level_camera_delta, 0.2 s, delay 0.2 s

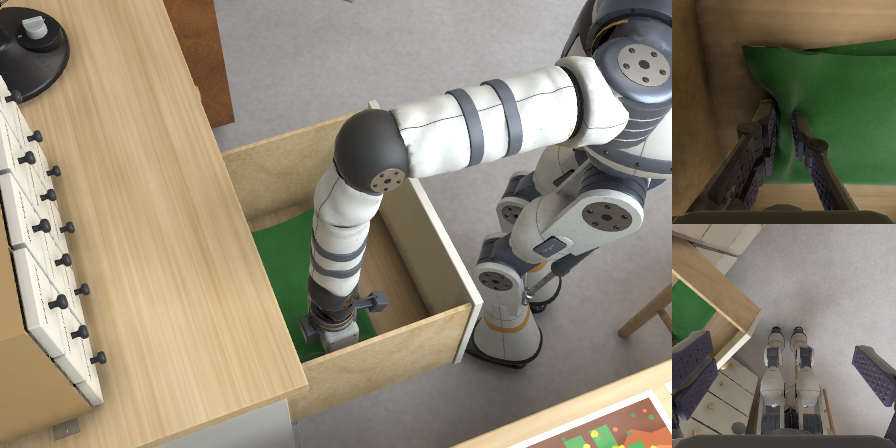R 33 777 911, 0 100 0, 40 0 91, 120. L -4 1160 463, 0 100 -1, -39 0 92, 16. Camera 1739, 0 86 52, 100 0 0

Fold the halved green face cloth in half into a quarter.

R500500500 L498502504500500500493
